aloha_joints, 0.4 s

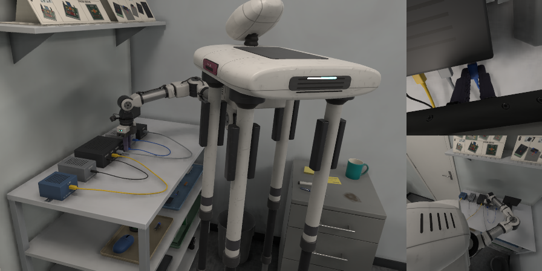R joints -7 99 -99 97 98 -79 45, 551 433 45, 0 1 -100, 84 -54 0, 15. Torso joints 595. Base. Camera -950 537 686, 89 -29 -36, -30 -95 4
[-0.121, 1.732, -1.736, 1.685, 1.709, -1.386, 0.778, 0.14, 0.595, 0.000, 0.000, 0.000]

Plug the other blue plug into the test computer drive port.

[-0.129, 1.729, -1.735, 1.666, 1.709, -1.389, 0.768, 0.00, 0.595, 0.000, 0.000, 0.000]
